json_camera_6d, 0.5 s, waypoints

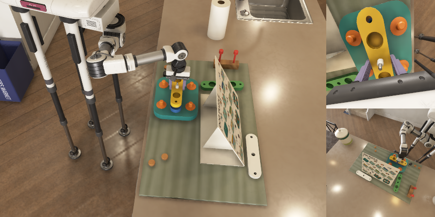R 70 -107 1577, -1 66 75, -100 -7 5, 54. Base. Camera 1226, 1 -65 -76
{"arm": {"position": [0.070, -0.107, 1.577], "rotation": [-0.085, 0.748, -0.659, -0.996, -0.071, 0.049], "gripper": 0.054}, "base": [0.000, 0.000, 0.000]}

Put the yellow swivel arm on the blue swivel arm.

{"arm": {"position": [0.070, -0.099, 1.586], "rotation": [-0.085, 0.752, -0.654, -0.996, -0.066, 0.054], "gripper": 0.044}, "base": [0.000, 0.000, 0.000]}
